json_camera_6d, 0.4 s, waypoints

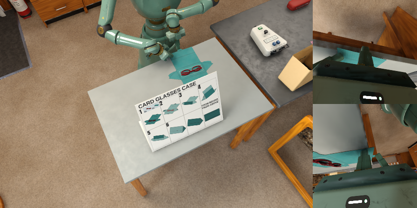R 93 -307 1505, 62 10 78, -44 -77 45, 0. L 140 -368 1544, 21 71 67, 90 -41 16, 0. Base. Camera 1201, -6 -47 -88
{"right": {"position": [0.093, -0.307, 1.505], "rotation": [-0.645, 0.625, 0.439, -0.441, -0.774, 0.454], "gripper": 0.000}, "left": {"position": [0.140, -0.368, 1.544], "rotation": [-0.395, -0.571, 0.720, 0.896, -0.414, 0.162], "gripper": 0.000}, "base": [0.000, 0.000, 0.000]}

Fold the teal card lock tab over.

{"right": {"position": [0.093, -0.307, 1.507], "rotation": [-0.647, 0.624, 0.437, -0.443, -0.775, 0.450], "gripper": 0.000}, "left": {"position": [0.140, -0.369, 1.540], "rotation": [-0.394, -0.571, 0.720, 0.896, -0.414, 0.162], "gripper": 0.000}, "base": [0.000, 0.000, 0.000]}
